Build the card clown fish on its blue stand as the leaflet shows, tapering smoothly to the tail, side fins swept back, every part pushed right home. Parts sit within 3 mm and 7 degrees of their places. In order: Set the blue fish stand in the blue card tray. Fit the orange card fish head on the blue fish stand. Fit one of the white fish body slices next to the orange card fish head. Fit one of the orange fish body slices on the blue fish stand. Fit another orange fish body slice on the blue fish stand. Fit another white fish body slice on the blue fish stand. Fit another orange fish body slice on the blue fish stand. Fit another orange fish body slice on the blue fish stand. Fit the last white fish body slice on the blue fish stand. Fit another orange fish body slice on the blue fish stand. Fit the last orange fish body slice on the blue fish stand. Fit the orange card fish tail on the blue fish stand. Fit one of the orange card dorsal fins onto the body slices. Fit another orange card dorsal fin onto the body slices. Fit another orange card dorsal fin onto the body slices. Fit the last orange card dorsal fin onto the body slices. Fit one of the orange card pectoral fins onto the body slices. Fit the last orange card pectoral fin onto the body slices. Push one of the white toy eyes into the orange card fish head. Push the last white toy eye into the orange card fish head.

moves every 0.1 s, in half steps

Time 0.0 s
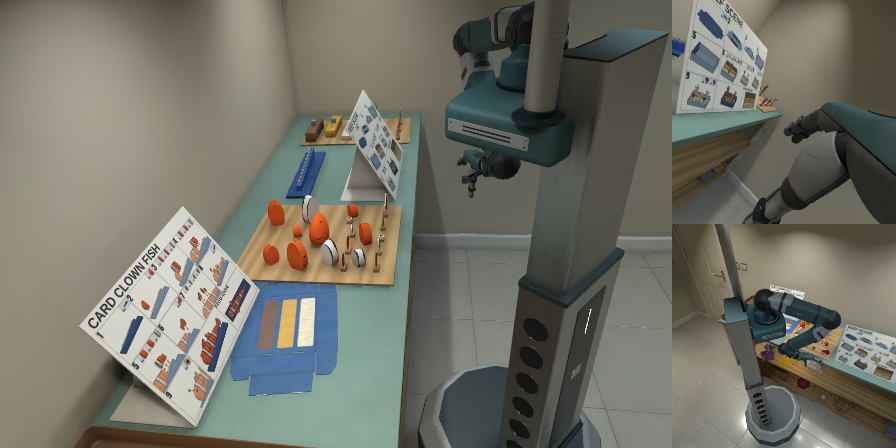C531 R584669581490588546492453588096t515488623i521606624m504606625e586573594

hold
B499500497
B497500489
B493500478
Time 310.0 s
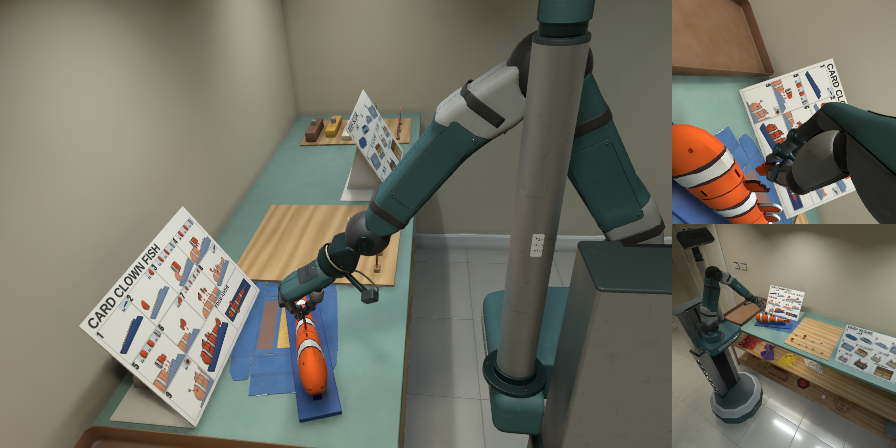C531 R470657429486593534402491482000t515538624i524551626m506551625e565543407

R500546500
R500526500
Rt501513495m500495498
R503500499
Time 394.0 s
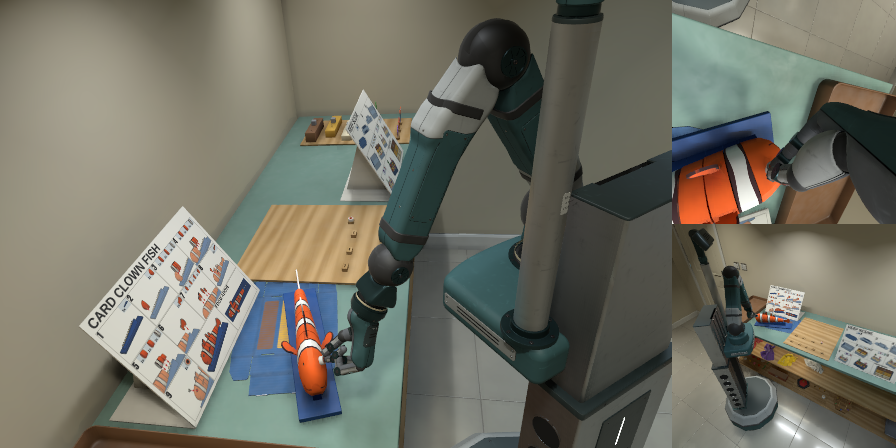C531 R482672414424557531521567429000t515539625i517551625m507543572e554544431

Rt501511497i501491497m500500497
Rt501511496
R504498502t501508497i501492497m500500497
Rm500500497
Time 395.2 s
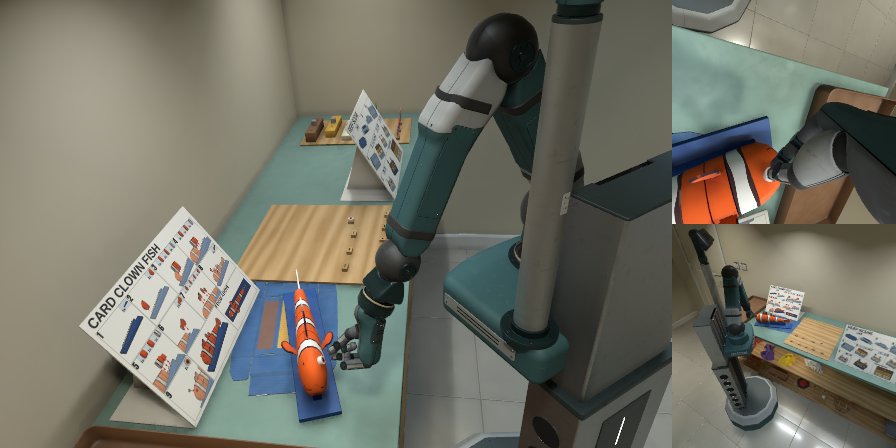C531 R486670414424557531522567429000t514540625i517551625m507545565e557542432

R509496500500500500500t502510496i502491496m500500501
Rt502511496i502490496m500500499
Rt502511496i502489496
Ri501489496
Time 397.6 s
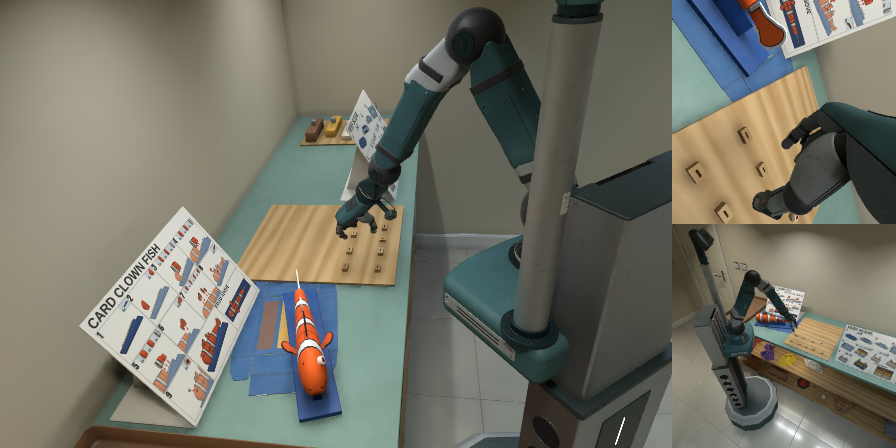C531 R500672524520590538402517510041t515508624i515585625m506543574e557546471

R502502615484560519500
R499500612483558520500
R498502606484558523500
R497506599483558525500
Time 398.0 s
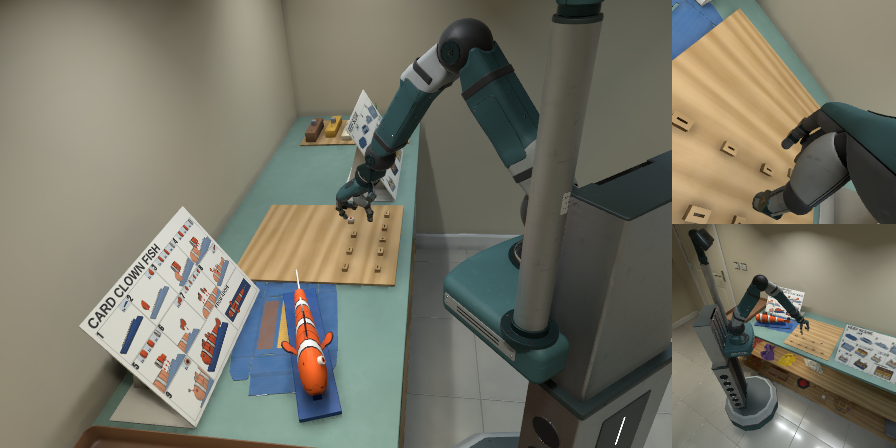C531 R499673546517597516413507549041t515508624i515585625m506543574e556551482

R495506594485558526500
R492506590484556528500
R491506588484556528500
R490506587483556529500
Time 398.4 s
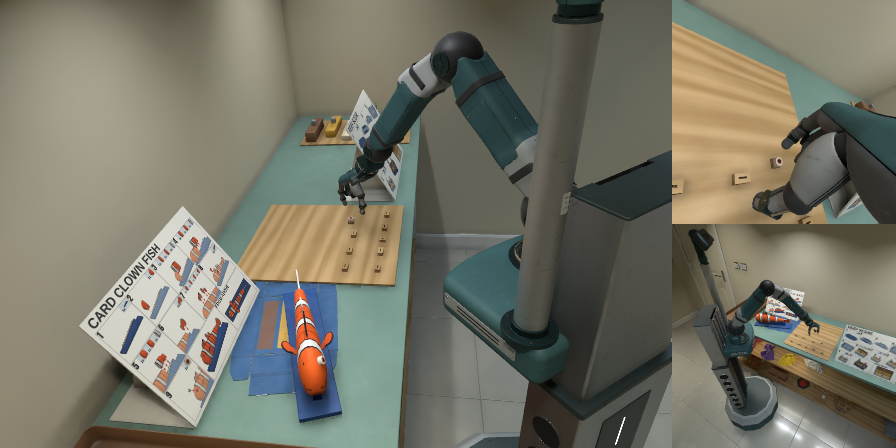C531 R497675564500600499441501581041t515508624i515585625m506543574e554559492

R489510584485556530500
R491518580485554530500
R492538568486546527500
R495560554492534521500
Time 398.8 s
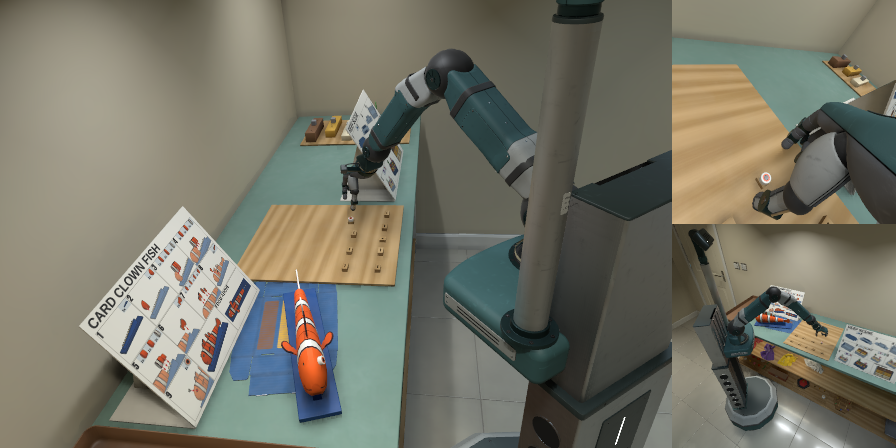C531 R494681579478597491473503596041t515508624i515585625m506543574e553568502

R497568532496520512500
R500560513
R501538503
R502514501502500501500
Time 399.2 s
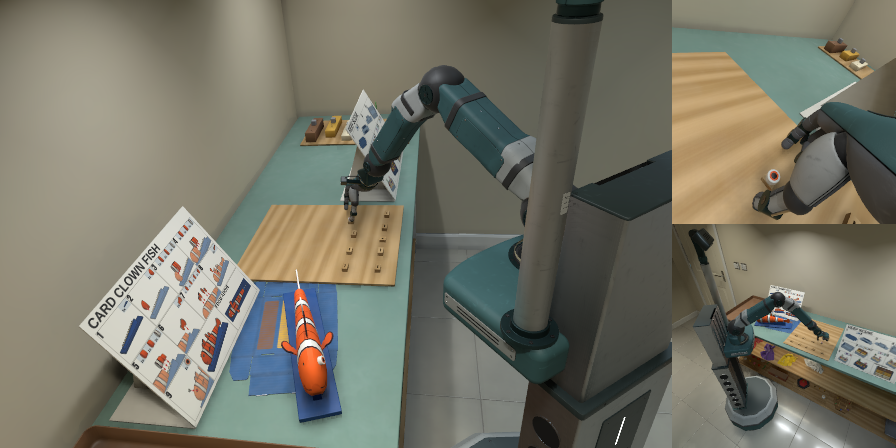C531 R494691582474596491479503598041t515508624i515585625m506543574e550578507

R502502501
hold
Rt500503500i500496500
R504508497t500512500i500488500
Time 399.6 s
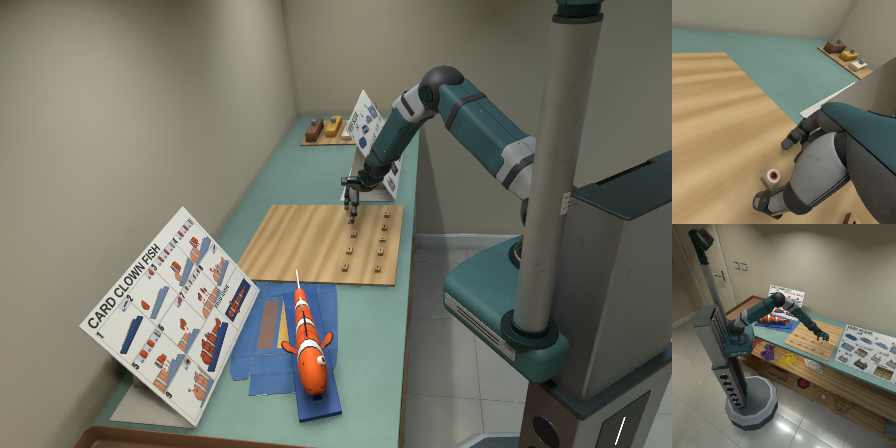C531 R494691582474596492479502598038t515510624i515582625m506543574e550578507

R509518496i500488500
R508524497t500510500i500489500
R503524499t500507500i500495500
R500516500t500502500i500497500
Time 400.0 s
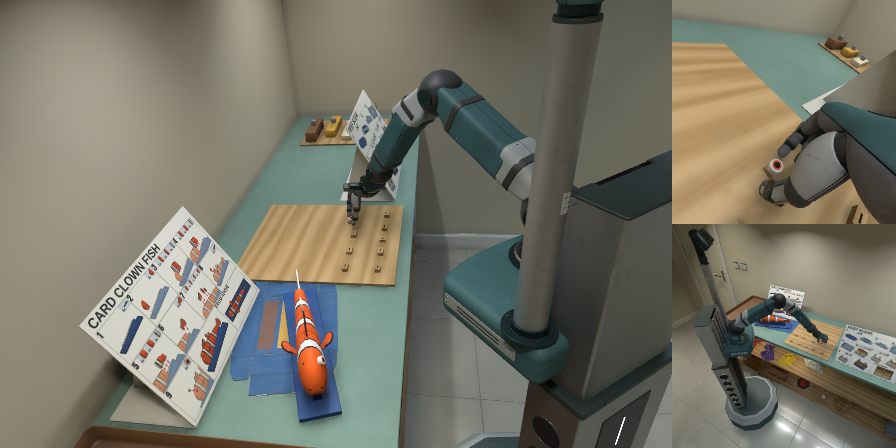C531 R495696582474596492479502598020t515522625i515571625m506543574e550580508

Rt500503500
Rt500502499i500495499
Rt500502500i500499500
Rt500503500i500497500
Rt500504500i500497500
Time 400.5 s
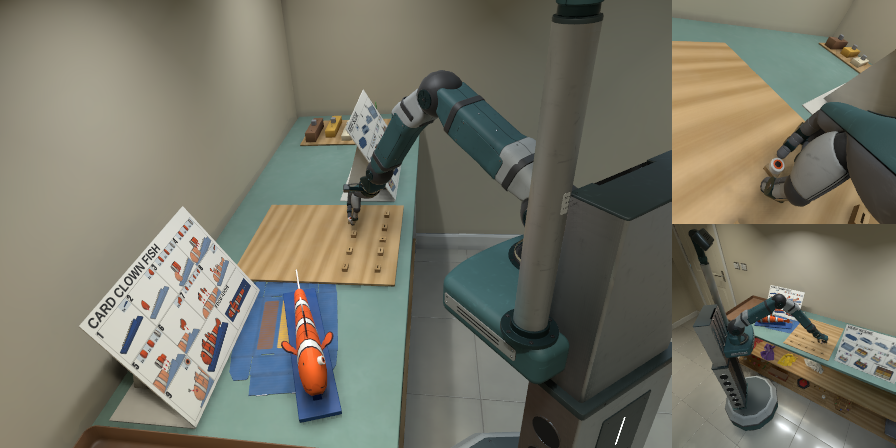C531 R495696582474596492479502598015t515525624i516568625m506543574e550581509

Rt500504500i500495500
Rt500504500i500496500
Rt500504500i500496500
Rt500504500i500495500
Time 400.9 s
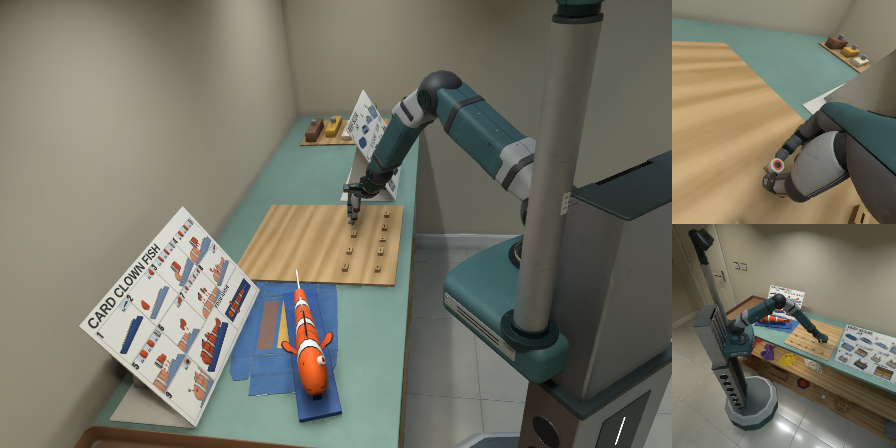C531 R495696582474596492479502598008t515530624i516563626m506543574e550581509

Rt500504500i499500500
Rt500504500
Rt500504500
Rt500502499i501494499
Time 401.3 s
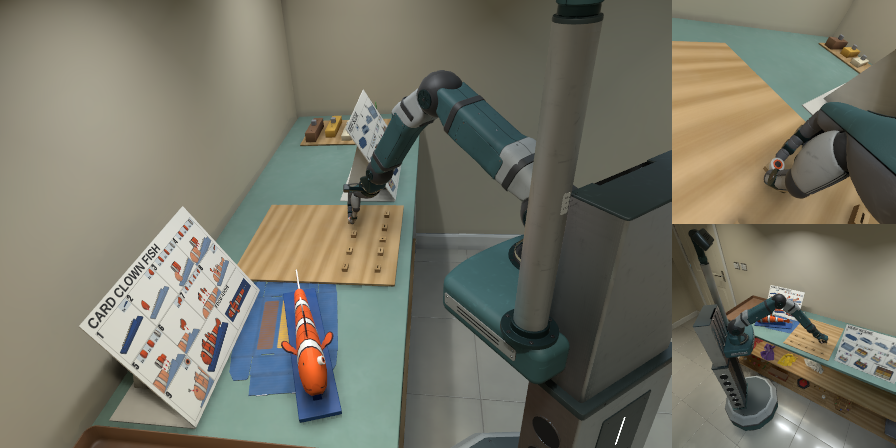C531 R495696582474596492479502598005t516534625i515564626m506544574e550581509

Rt500505498i502489497m500500497
R503496499t500508497i502487496
R503490499m500500497
R503474499m500500497
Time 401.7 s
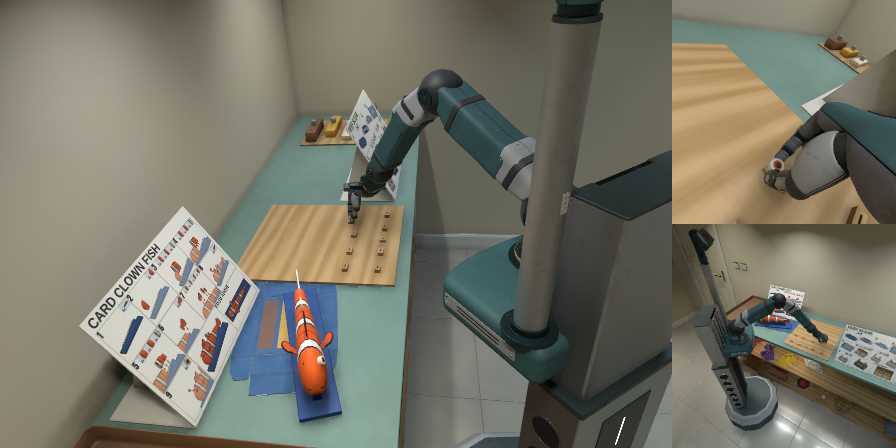C531 R495695582474596492479502598003t515534624i516561625m506544571e550580508

R503458499t501509497m500500497
R502430501m500500497
R499400502m500500497
R500382500498500499500
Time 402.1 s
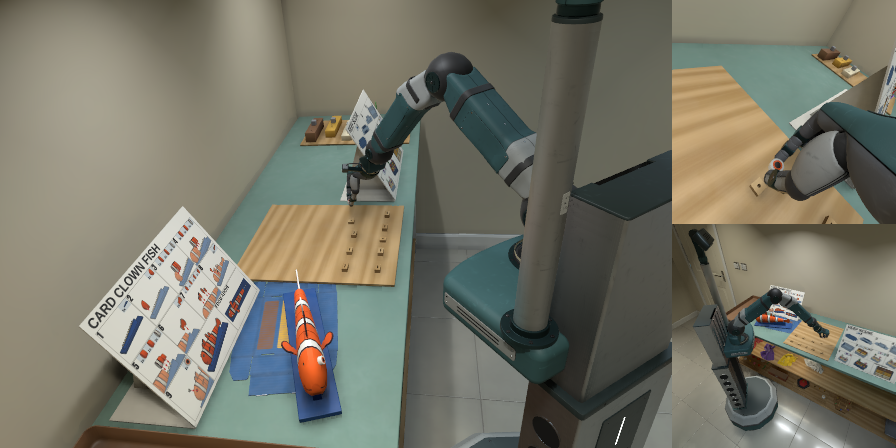C531 R495677582474596492479502598004t516533624i516560625m506544567e553571504

R500378496m500500497
R495386475496496496500
R487398446492490494500i501491497m500500497
R480428416488484489500
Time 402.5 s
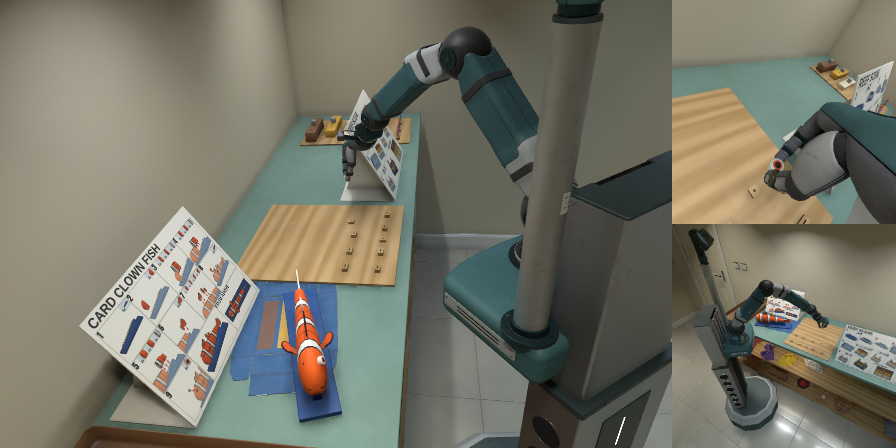C531 R494654574478597488475506597004t516533624i516560625m506544564e558557493

R476462393483480485500
R471486384482476482500m500501499
R467498380482474482500
R468502374482474482500
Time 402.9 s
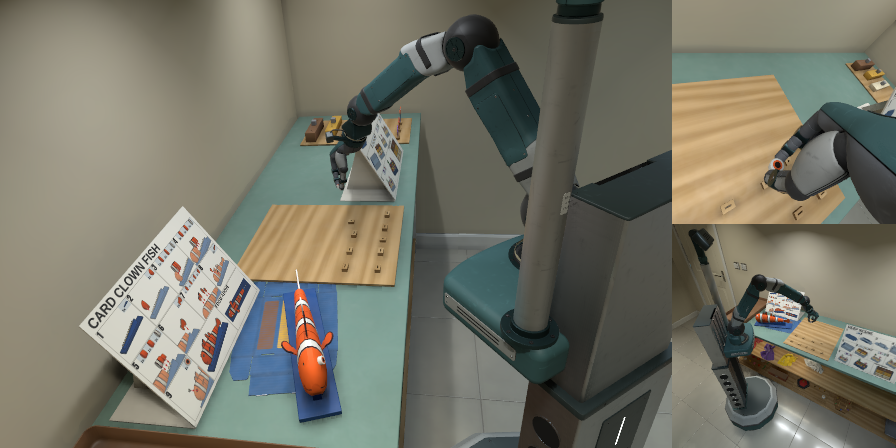C531 R489651549493596474460522589004t516533624i516560625m506545563e558550482

R469504372483472480500
R469504375485470481500
R469506376485470481500
R469506376486470479500
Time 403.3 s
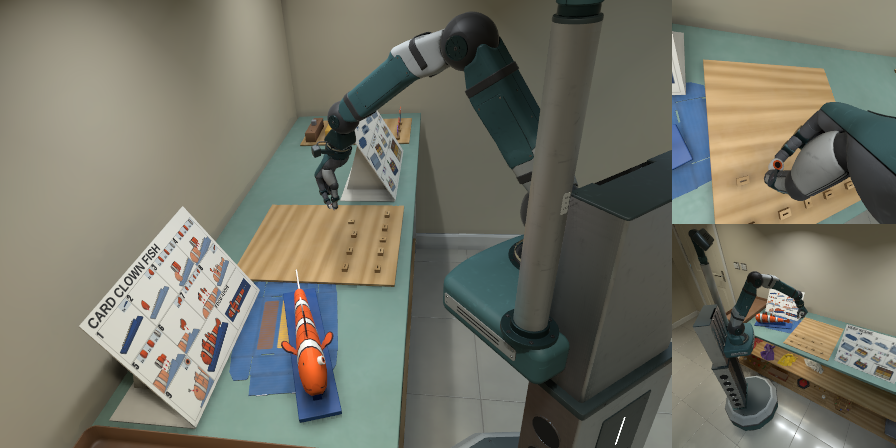C531 R484651522513592464446537576004t516533624i516560625m506545563e555548474

R469506372486468479500
R467504371487466478500
R466502373489466478500
R469504372489464478500
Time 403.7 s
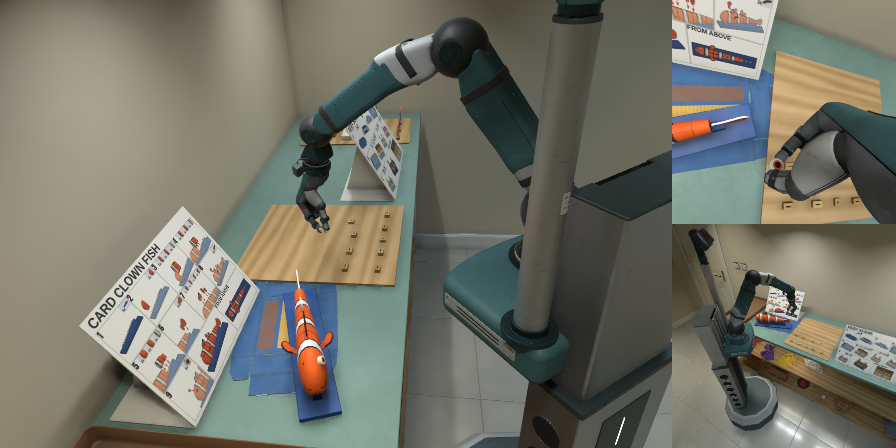C531 R478651496536585463437552557004t516533624i516560625m506545563e549548467

R470506370491464478500
R470504370491464478500
R470502373492462476500
R470502373494462477500
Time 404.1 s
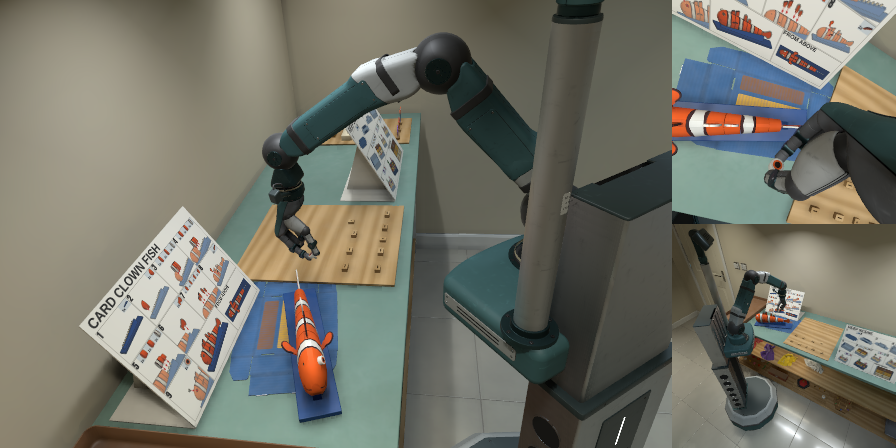C531 R472651468559575471434566535004t516533624i516560625m506545563e540552459

R469502375494464477500
R469504375497464476500
R470506373497464476500
R474506375498464477500
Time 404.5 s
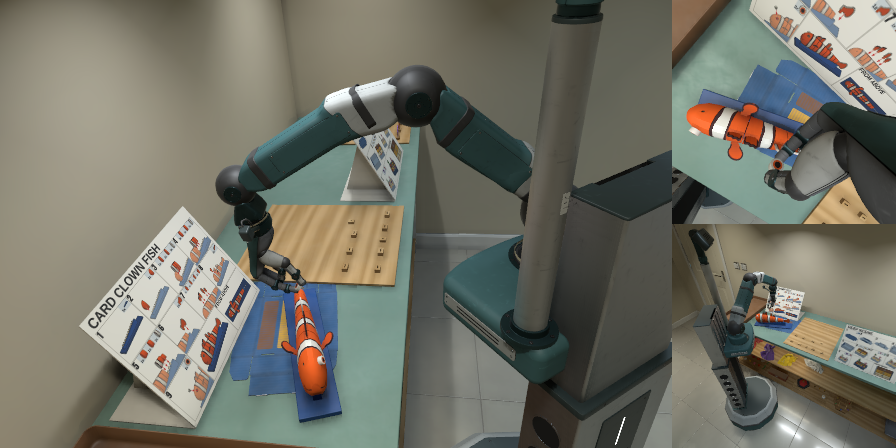C531 R466651441577562488440578516004t516533624i516560625m506545563e528561447

R475506377498464477500
R476516380498466477500
R476530384500468478500
R481552410500476482500
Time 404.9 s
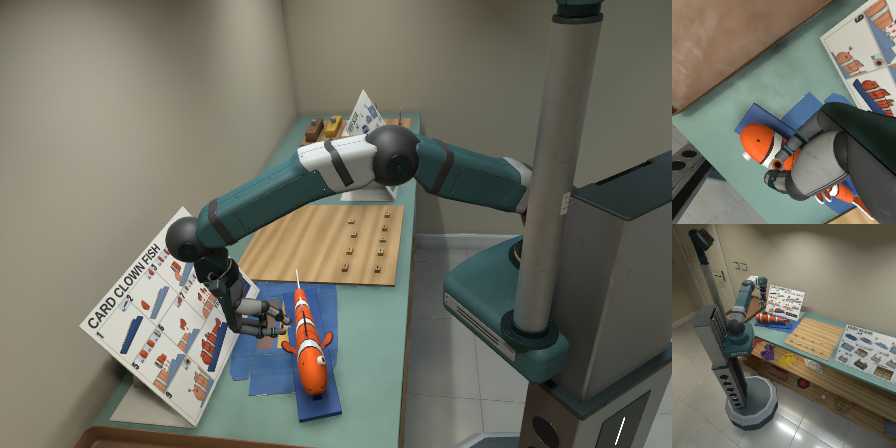C531 R461655415587549508451587502004t516533624i516560625m506545563e516579432

R487572442502484487500
R494574472501492494500
R497560492
R499536502500500500500
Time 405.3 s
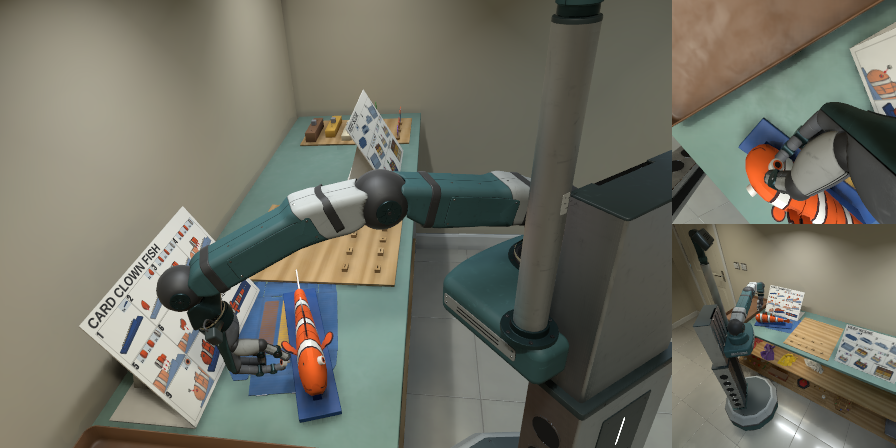C531 R460668409589545513455589500004t516533624i516560625m506545563e511596426

R501514503
hold
hold
hold
hold
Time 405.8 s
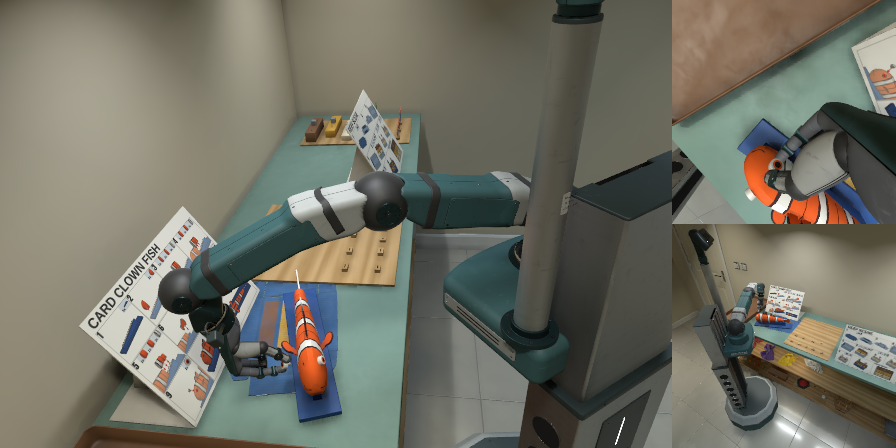C531 R460669409589545513455589499004t516533624i516560625m506545563e511597426

R504506504499500502500
R509512509
R512512511499500502500
R515510510
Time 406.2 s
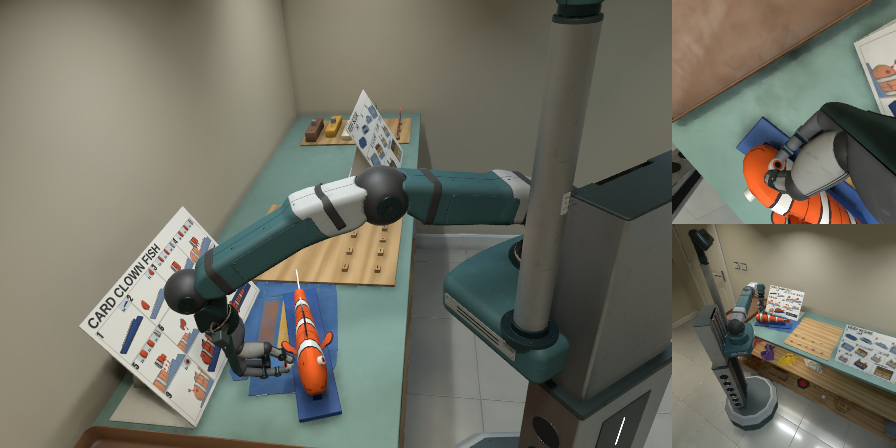C531 R462671411588545513454589499004t516533624i516560625m506545563e511594427

R511506505
hold
hold
R503498499
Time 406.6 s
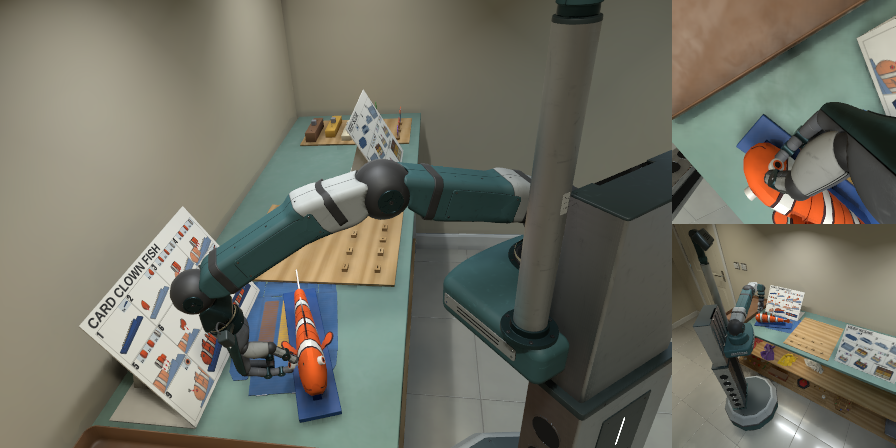C531 R463672411588546513454589499004t516533624i516560625m506545563e512592427

R506498501
R510500503500498500500
R510502503498496499500
R510502503
